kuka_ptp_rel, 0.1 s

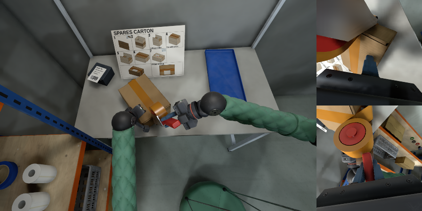R joints 14 28 -40 121 48 -56 -60, 608 42 224, 33 76 -55, -82 -5 -57, 22. L joints 15 21 -25 103 36 -73 38, 758 108 119, 40 -41 -82, -5 88 -47, 0. Torso joints 913. Base. Camera 414 157 845, 40 -19 -90, -52 -85 -6

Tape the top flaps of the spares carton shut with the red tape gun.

R: PTP_REL {A1 1.25, A2 -0.23, A3 0.08, A4 -0.76, A5 1.67, A6 -1.77, A7 1.09}
R: GRIP(1.3)
